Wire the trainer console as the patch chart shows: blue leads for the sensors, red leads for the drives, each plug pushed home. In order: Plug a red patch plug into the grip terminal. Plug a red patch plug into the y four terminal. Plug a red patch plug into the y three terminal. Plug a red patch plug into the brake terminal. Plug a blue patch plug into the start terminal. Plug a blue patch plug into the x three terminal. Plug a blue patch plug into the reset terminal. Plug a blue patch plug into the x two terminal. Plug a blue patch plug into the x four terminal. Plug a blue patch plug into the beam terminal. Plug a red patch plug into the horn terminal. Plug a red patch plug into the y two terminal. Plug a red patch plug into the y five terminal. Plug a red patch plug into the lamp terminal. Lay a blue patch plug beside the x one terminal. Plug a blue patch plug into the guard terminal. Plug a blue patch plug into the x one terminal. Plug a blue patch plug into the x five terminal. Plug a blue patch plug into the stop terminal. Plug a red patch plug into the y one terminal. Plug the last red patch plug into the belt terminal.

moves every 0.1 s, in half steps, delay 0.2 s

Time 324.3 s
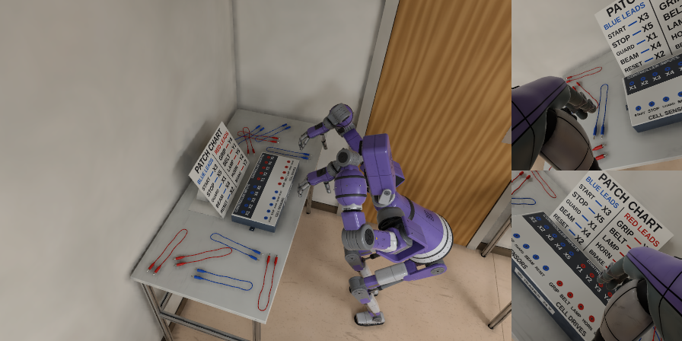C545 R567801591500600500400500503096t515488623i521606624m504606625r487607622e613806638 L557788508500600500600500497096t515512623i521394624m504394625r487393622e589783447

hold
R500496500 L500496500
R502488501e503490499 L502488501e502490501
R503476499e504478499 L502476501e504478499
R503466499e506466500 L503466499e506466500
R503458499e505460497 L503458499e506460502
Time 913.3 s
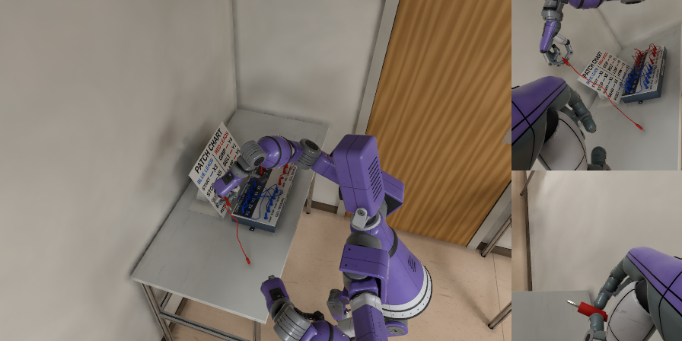C545 R469756467491598515414500448001t517534607i519555608m507545564r490543557e545743515 L509765380492596526529527408010t518471606i518435607m506457575r490460566e575766327

R500500500
hold
hold
hold
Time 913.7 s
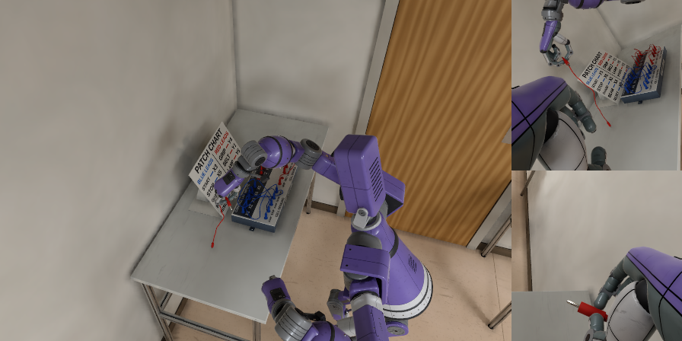C545 R470756467491598515414500448001t517534607i519555608m507545564r490543557e545743515 L510764380492596526529527408010t518471606i518435607m506457575r490460566e575766327

hold
hold
hold
hold
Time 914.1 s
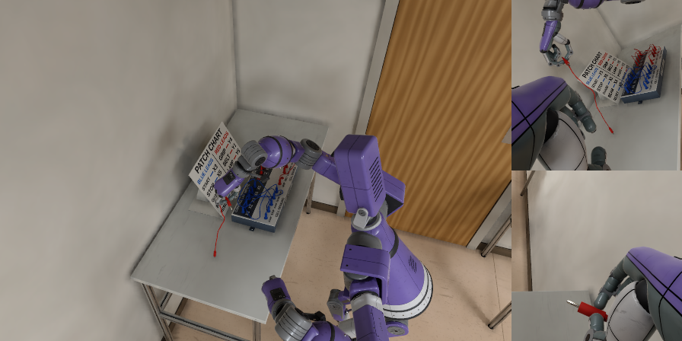C545 R470756467491598515414500448001t517534607i519555608m507545564r490543557e545743515 L510764380492596526529527408010t518471606i518435607m506457575r490460566e575766327

hold
hold
hold
hold
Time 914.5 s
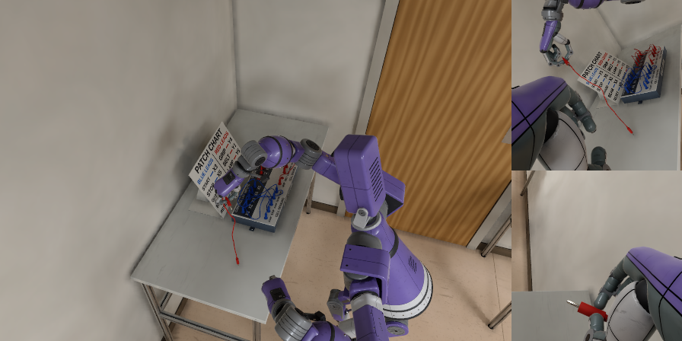C545 R470756467491598515414500448001t517534607i519555608m507545564r490543557e545743515 L510764380492596526529527408010t518471606i518435607m506457575r490460566e575766327

hold
hold
hold
hold
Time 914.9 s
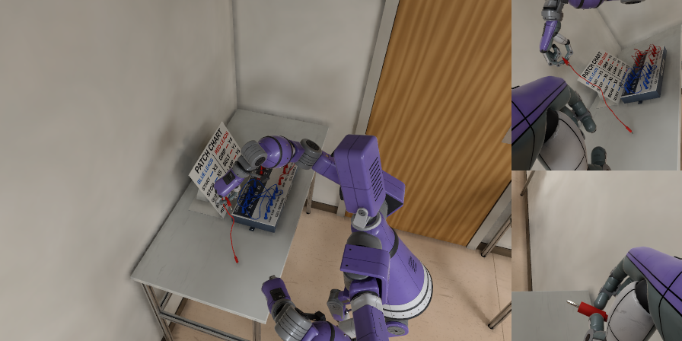C545 R470756467491598515414500448001t517534607i519555608m507545564r490543557e545743515 L510764380492596526529527408010t518471606i518435607m506457575r490460566e575766327

hold
hold
hold
hold
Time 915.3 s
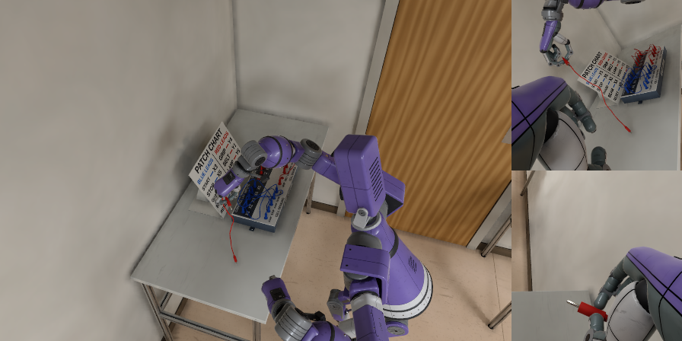C545 R470756467491598515414500448001t517534607i519555608m507545564r490543557e545743515 L510764380492596526529527408010t518471606i518435607m506457575r490460566e575766327

hold
hold
hold
hold
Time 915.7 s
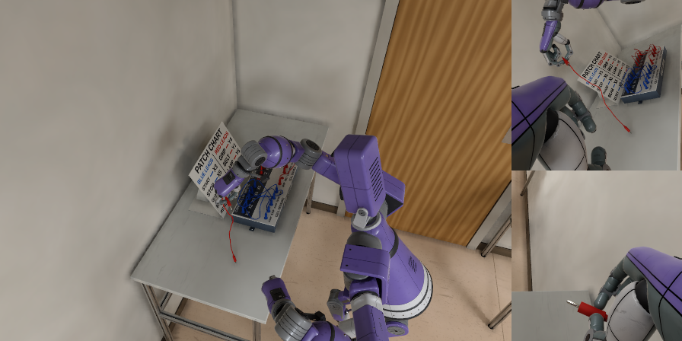C545 R470756467491598515414500448001t517534607i519555608m507545564r490543557e545743515 L510764380492596526529527408010t518471606i518435607m506457575r490460566e575766327

hold
hold
hold
hold
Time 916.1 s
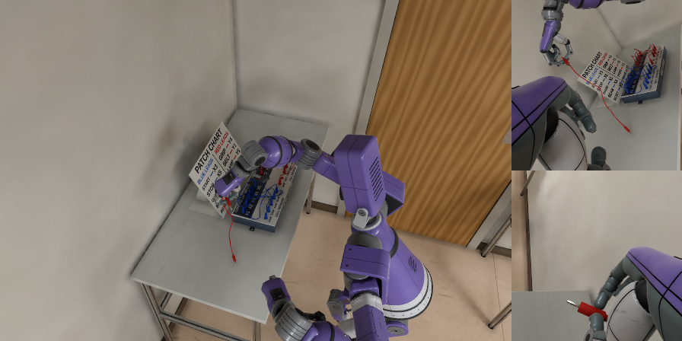C545 R470756467491598515414500448001t517534607i519555608m507545564r490543557e545743515 L510764380492596526529527408010t518471606i518435607m506457575r490460566e575766327

hold
hold
hold
hold
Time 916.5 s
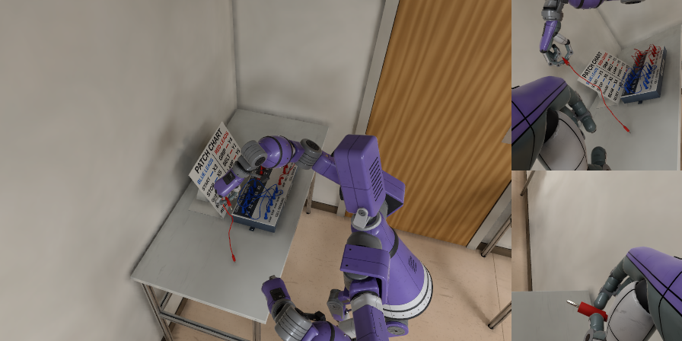C545 R470756467491598515414500448001t517534607i519555608m507545564r490543557e545743515 L510764380492596526529527408010t518471606i518435607m506457575r490460566e575766327

hold
hold
R505510523502498501500
R511520548503498503500
R519532580507496504500i501494496
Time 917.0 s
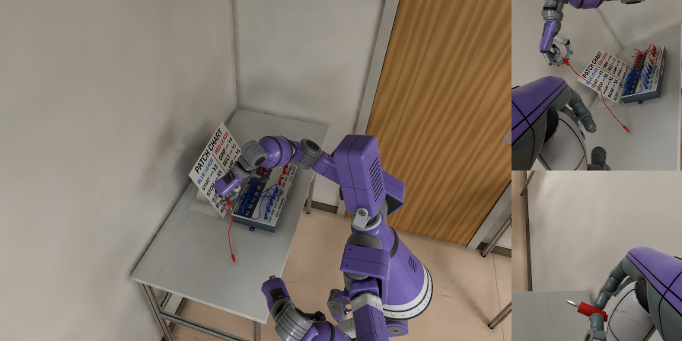C545 R470756467491598515414500448001t517534607i519555608m507545564r490543557e545743515 L510764380492596526529527408010t518471606i518435607m506457575r490460566e575766327

R525540601512492508500
R526550610514490509500t499504498e539536602
R525552608516490510500t500505498i502493495r500500499
R524552610520488511500t500506497i502492494m500500499
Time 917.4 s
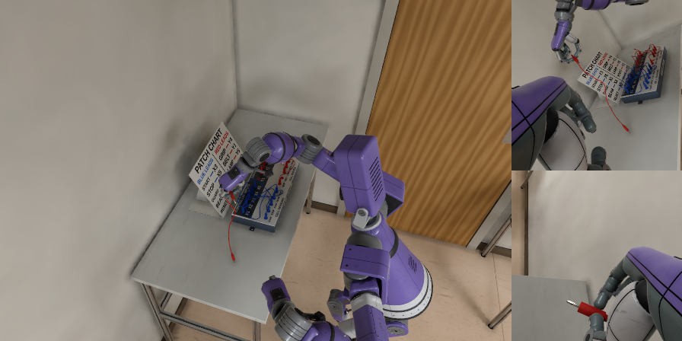C545 R473762481486597520416499445001t517534607i519555608m507545564r490543557e549748530 L510764380492596526529527408010t518471606i518435607m506457575r490460566e575766327

R526552610519486513500t500507497i502491494
R528552611520486515500i501490494
R529552607520486515500t500505498i501493496e576544576
R528548604522486516500t500504498i501494496
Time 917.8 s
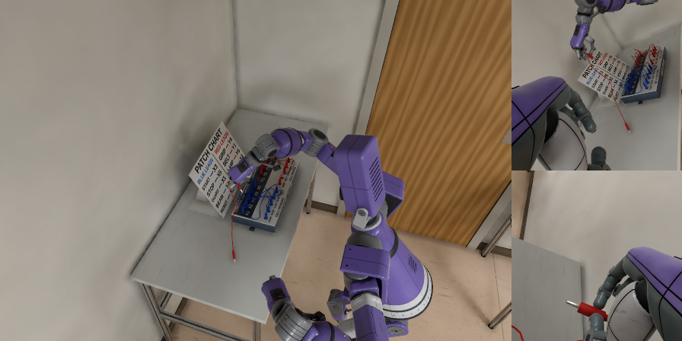C545 R478772504476592530421499438001t517534607i519555608m507545563r490543556e559757549 L510764380492596526529527408010t518471606i518435607m506457575r490460566e575767327

R525550608521484518500t499503498
R525552614521484520500t500503499i501495497
R525552618521484520500m500500501r500500501
R528552617518484521500e603538539
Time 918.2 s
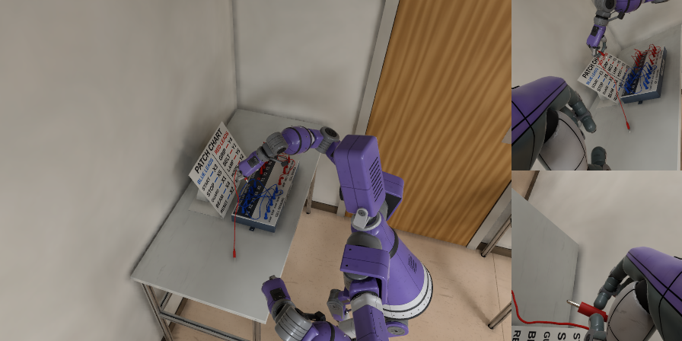C545 R483782526461583540428500430001t517534607i519555608m507545563r490543556e575767563 L510764380492596526529527408010t518471606i518435607m506457575r490460566e575767327

R527552613518484521500
R526552610518486521500
R525556612516486520500
R525556612514486520500
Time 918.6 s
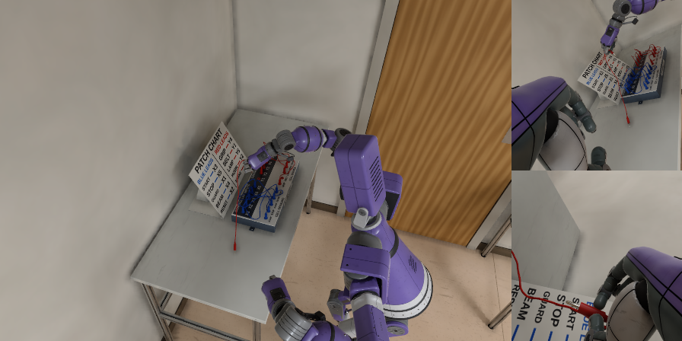C545 R488792550445570545437500423001t517534607i519555608m507545564r490543557e595775571 L510764380492596526529527408010t518471606i518435607m506457575r490460566e575766327

R524558610514486520500
R525566608513488519500
R522574598511490518500
R520590585511490516500
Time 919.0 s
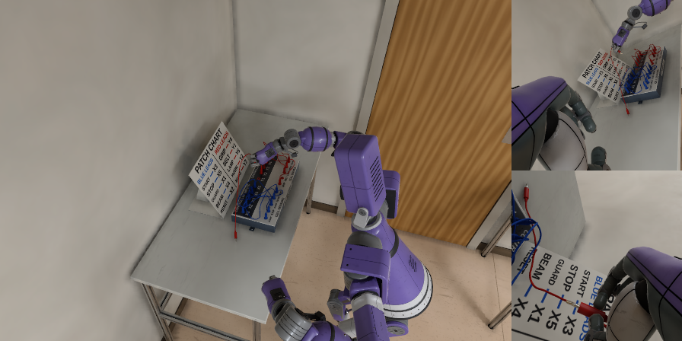C545 R492803573431557545445500417001t517534607i519555608m507545564r490543557e610781573 L510764380492596526529527408010t518471606i518435607m506457575r490460566e575766327

R516600566511492512500
R509592537506496508500
R504578514503498505500e496534494
R501560503e493530496
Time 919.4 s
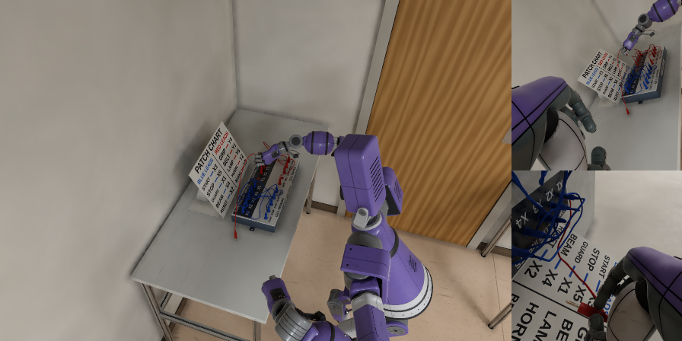C545 R496820590423546544450500413001t517534607i519555608m507545564r490543557e615789573 L510764380492596526529527408010t518471606i518435607m506457575r490460566e575766327

R502538501e497524495
R501520498
hold
hold
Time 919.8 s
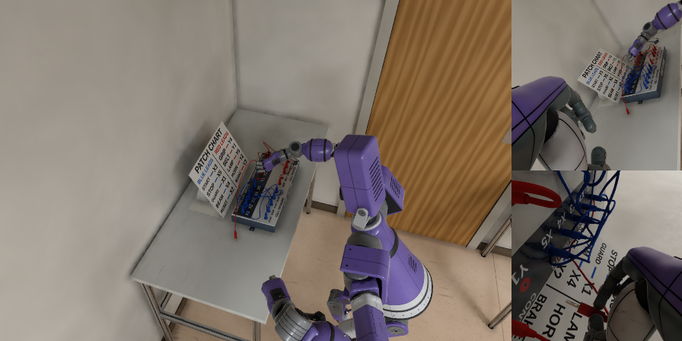C545 R497833592421544544451499413001t517534607i519555608m507545564r490543557e614795571 L510764380492596526529527408010t518471606i518435607m506457575r490460566e575766327

hold
hold
hold
hold
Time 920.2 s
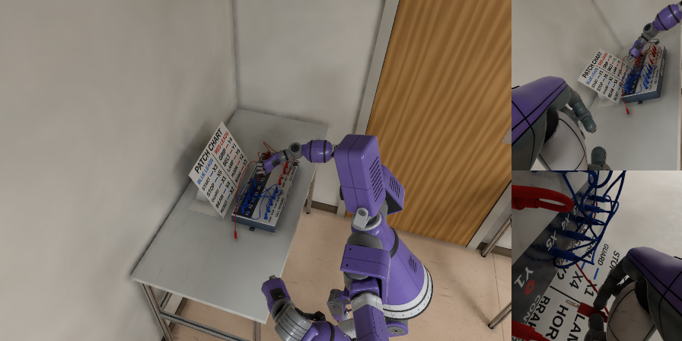C545 R497834592421544544451500413001t517533607i519555608m507545564r490543557e614796571 L510764380492596526529527408010t518471606i518435607m506457575r490460566e575766327

hold
hold
hold
hold
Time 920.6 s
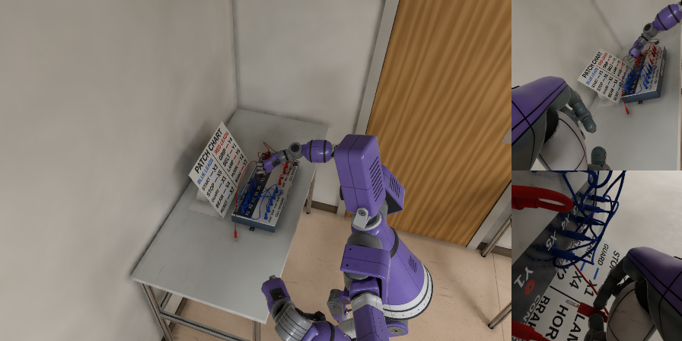C545 R497834592421544544451500413001t517533607i519555608m507545564r490543557e614796571 L510764380492596526529527408010t518471606i518435607m506457575r490460566e575766327

hold
R503510499
R503520499
R503534499e498526493
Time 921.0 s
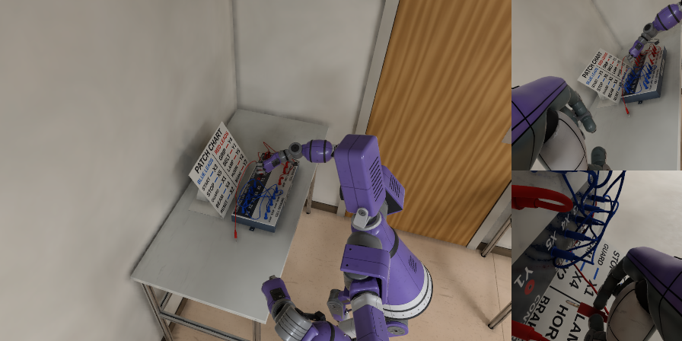C545 R497834592421544544451500413001t517533607i519555608m507545564r490543557e614796571 L510764380492596526529527408010t518471606i518435607m506457575r490460566e575766327

R500540500e497536490
R501540498e495534490
R500528500e496524492
R502514501e499512496
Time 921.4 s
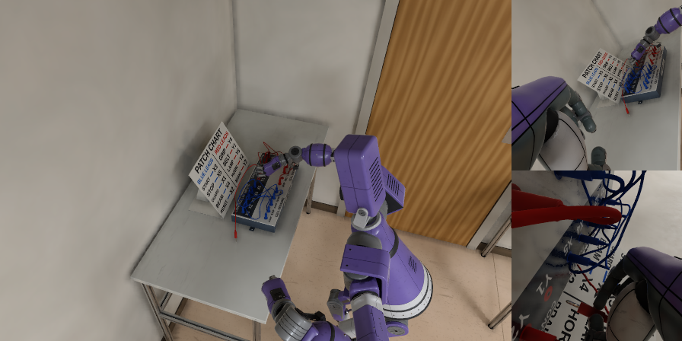C545 R497841592421544544451500413001t517533607i519555608m507545564r490543557e613800570 L510764380492596526529527408010t518471606i518435607m506457575r490460566e575766327

hold
hold
hold
hold
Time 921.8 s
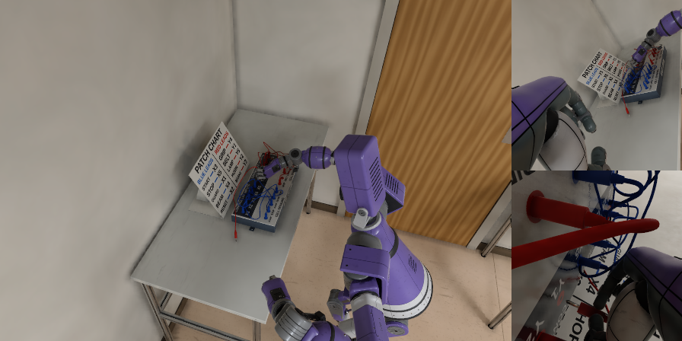C545 R497843592421544544451500413001t517533607i519555608m507545564r490543557e613804569 L510764380492596526529527408010t518471606i518435607m506457575r490460566e575766327

hold
R497502501
R494506500
R492510497t501504498m500500501
R496512499e496516494
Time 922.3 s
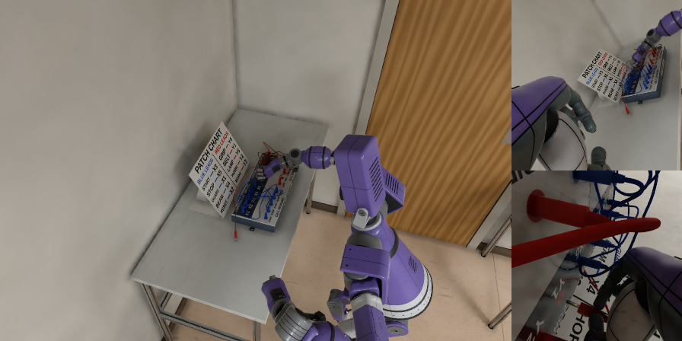C545 R497844592421544544451500413001t517533607i519555608m507545564r490543557e613804569 L510764380492596526529527408010t518471606i518435607m506457575r490460566e575766327

R500512500e498518493
R504510499
R505506497
R508506496
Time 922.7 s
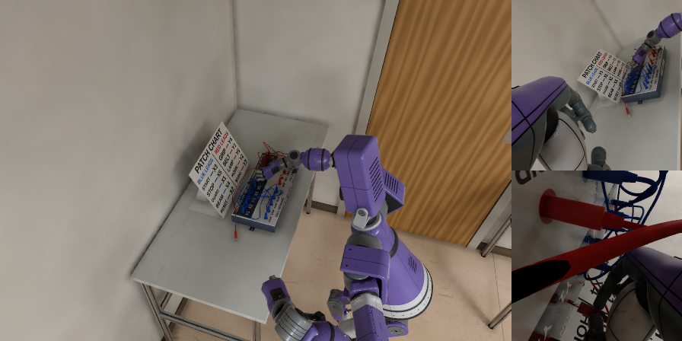C545 R496846592421544544451500413001t518533607i519555608m507545564r490543557e612807568 L510764380492596526529527408010t518471606i518435607m506457575r490460566e575767327

R508506496t500506497
R505506497i501494497m500500499
Rt501507496i501493496r500500499
Rt501508496i501492496
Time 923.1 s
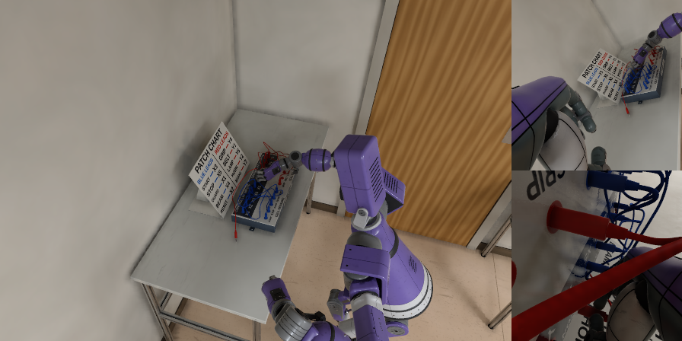C545 R498847591421544544451500413001t517534607i519555608m507545564r490543557e613807568 L510764380492596526529527408010t518471606i518435607m506457575r490460566e575766327

Rt502509496i501491495m500500499
Rt502510495
Ri502490494
R500504500t502513493i502487492
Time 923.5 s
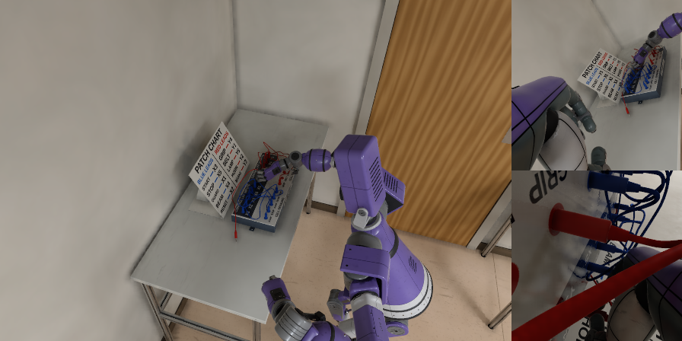C545 R498847591421544544451500413001t517534607i519555609m507545563r490543556e613807568 L510764380492596526529527408010t518471606i518435607m506457575r490460566e575766327

R500512500t503517490i503483488
R501520503t502518490i500483488
R501524503e495522490
R499524502e495524490
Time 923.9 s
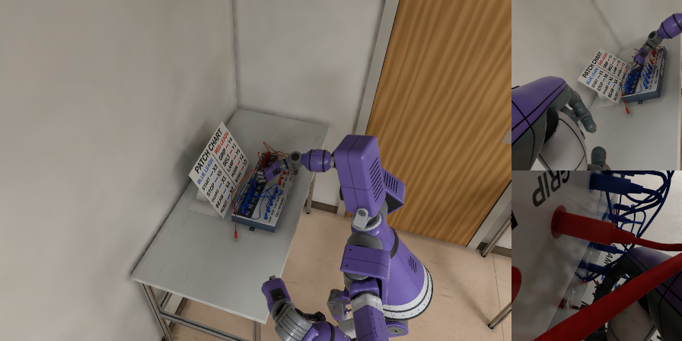C545 R498848591421544544451500413001t516534607i519555609m507545563r490543556e613807567 L510764380492596526529527408010t518471606i518435607m506457575r490460566e575766327

R500530500i504482488
R498530499
hold
R500518500
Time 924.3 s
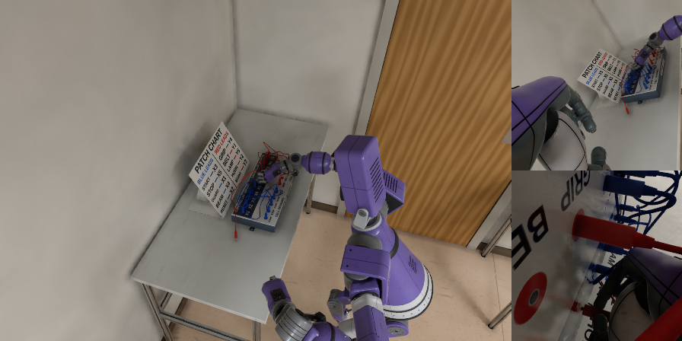C545 R498851591421543544451500413000t514535606i518556609m507545563r490543556e613811566 L510764380492596526529527408010t518471606i518435607m506457575r490460566e575767327

hold
hold
R499510502t506516491i504483488
R501500503500500500500t505510495i502490492m500499503r500499503
R507492498t504500499i500502497m500498507r500497506
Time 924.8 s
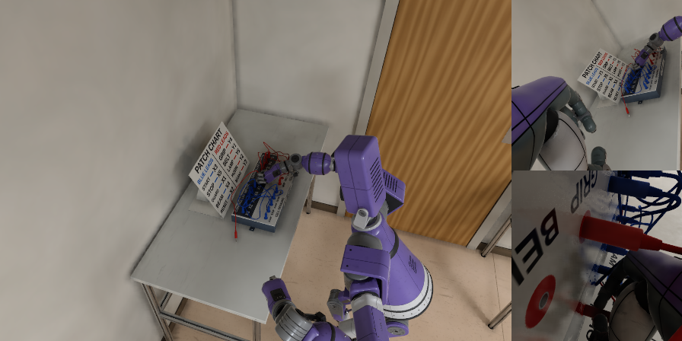C545 R498851591421543544451499413000t513535606i518556609m507545563r490543556e613811566 L510764380492596526529527408010t518471606i518435607m506457575r490460566e575767327

R515484494t504494502i499509499m500499507r500497507
R521466488t503493502i499510499r500498507
R522448484m500500502r500500505
R517430487t500498499i500502500m499500504
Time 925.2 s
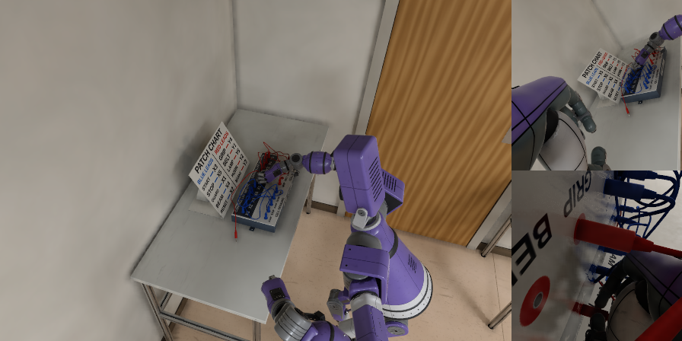C545 R499850591421543544451499413002t517534606i518559607m507543569r490540561e615810566 L510764380492596526529527408010t518471606i518435607m506457575r490460566e575767327

R515418492r500501501
R510408497
R505408497498500499500e514438513
R494432485487500496500
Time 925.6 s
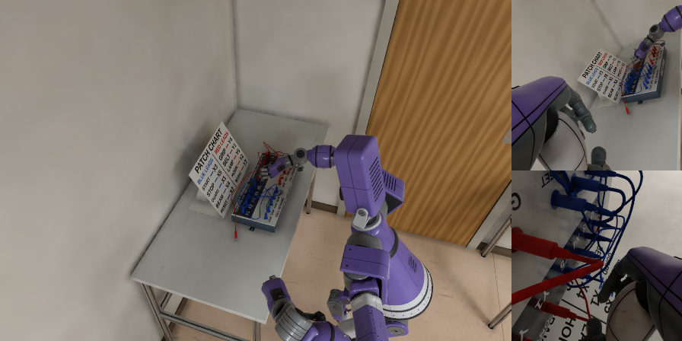C545 R503836588421543544451500413011t518529607i518566608m506543573r490540566e622800570 L510764380492596526529527408010t518471606i518435607m506457575r490460566e575767327

R483466469472502488500
R470488445456506481500
R459484427445508475500
R455482409439510469500
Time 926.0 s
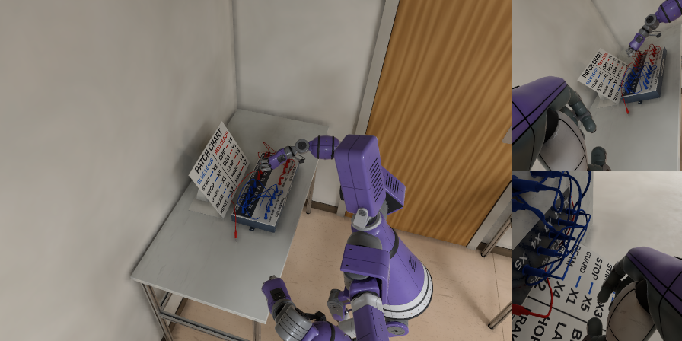C545 R503823585423550541450493414010t518529606i518565608m506543574r490540566e622792572 L510764380492596526529527408010t518471606i518435607m506457575r490460566e575766327

R452480399439512462500
R453484395442514459500
R449490390445516458500
R450496392452520456500e410494486
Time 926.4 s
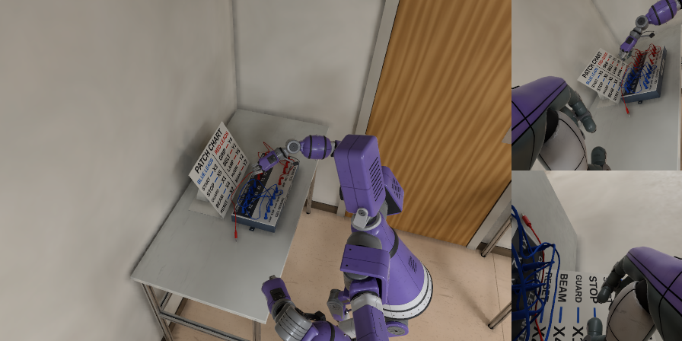C545 R495821567439576520441472424010t518529606i518565608m506543574r490540566e610793572 L510764380492596526529527408010t518471606i518435607m506457575r490460566e575766327

R449498390455524453500e401488479
R447500389462530449500e398486470
R445510393469536449500e395486460
R447536406479542455500e407492458
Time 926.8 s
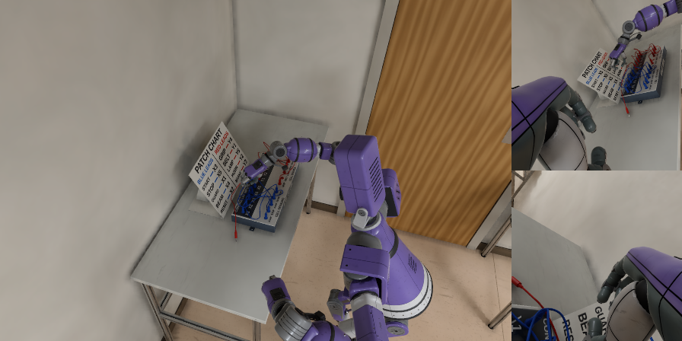C545 R485820544467594496422471444010t518529606i518565608m506543574r490540566e591792569 L510764380492596526529527408010t518471606i518435607m506457575r490460566e575767327

R452568423488544462500e421506454
R460594442493540472500e439522456
R465604459498534482500e457534460
R478600478501524492500e475538473
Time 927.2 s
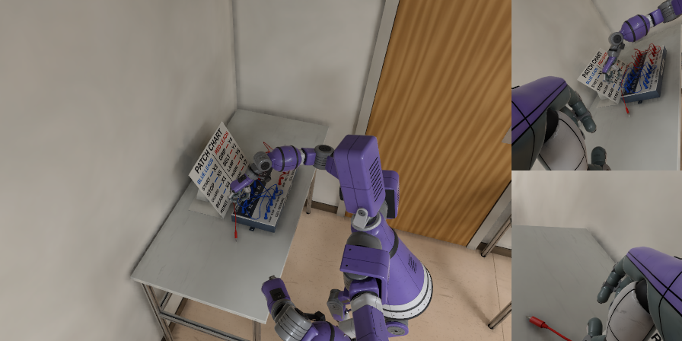C545 R476827524496599485404492472010t518529606i518565608m506543574r490540566e571791560 L510765380492596526529527408010t518471606i518435607m506457575r490460566e575767327

R489584488501514496500e489534482
R497560497e499526489
R500542500e502518494
R500522500
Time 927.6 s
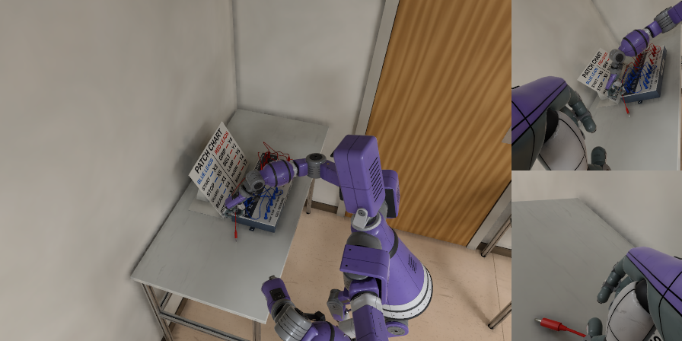C545 R471846518502599484401501489010t518529606i518565608m506543574r490540566e565797554 L510764380492596526529527408010t518471606i518435607m506457575r490460566e575767327

hold
hold
hold
R503508486506504502500
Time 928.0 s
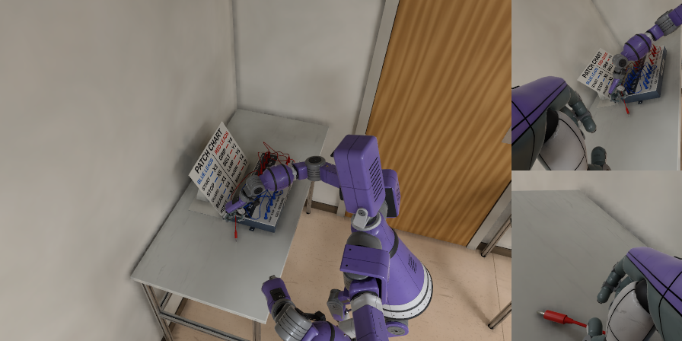C545 R471852518502599484401501490010t518529606i518565608m506543574r490540566e565800553 L510764380492596526529527408010t518471606i518435607m506457575r490460566e575767327

R506518470512506502500
R508528456519506500500
R507534454523506501500
R506540462520506503500
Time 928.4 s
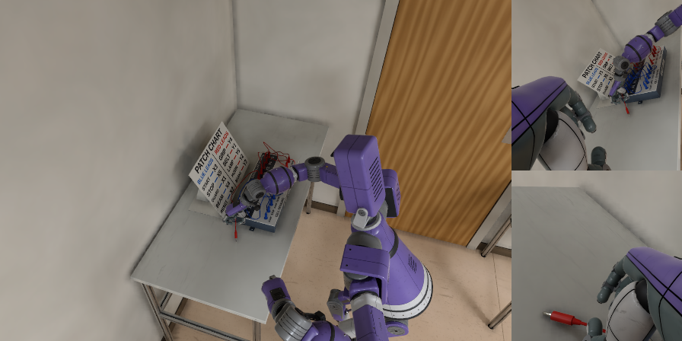C545 R472854515501599489400500493010t518529606i518565608m506543574r490540566e564800552 L510764380492596526529527408010t518471606i518435607m506457575r490460566e575767327

R505542480515504501500
R504536495
R500526506
R499516508
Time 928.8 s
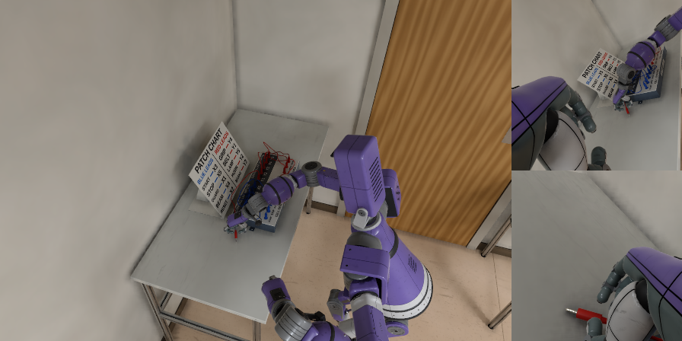C545 R473862509500600502400500496010t518529606i518565608m506543574r490540566e561804548 L510764380492596526529527408010t518471606i518435607m506457575r490460566e575767327

R498510506
hold
hold
R500500500
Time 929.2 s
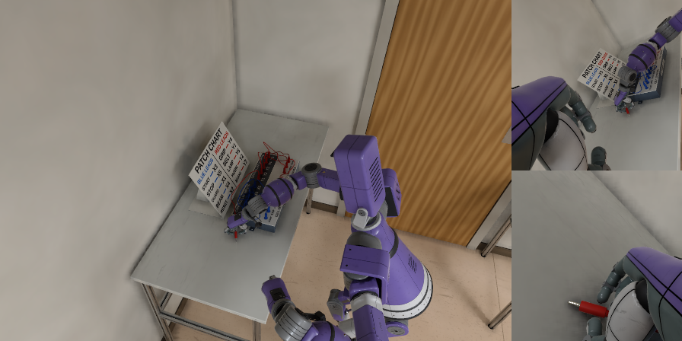C545 R473865510500600502400500496010t518529606i518565608m506543574r490540566e562805547 L510764380492596526529527408010t518471606i518435607m506457575r490460566e575767327

hold
Rt500503500i500497500
Rt500505500i500495500
hold
Ri501495500
Ri501495500
Rt500501500i501495500
